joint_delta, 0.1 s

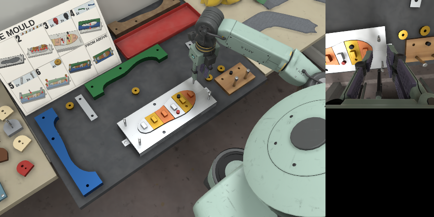R joints 89 108 -72 112 -67 99 34, 593 -209 123, 0 0 -100, -13 -99 0, 30. Torso joints 580. Base. Camera 143 312 1038, 39 -31 -87, -60 -80 2

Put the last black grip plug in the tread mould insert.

R547512469451493487623500 B500500500
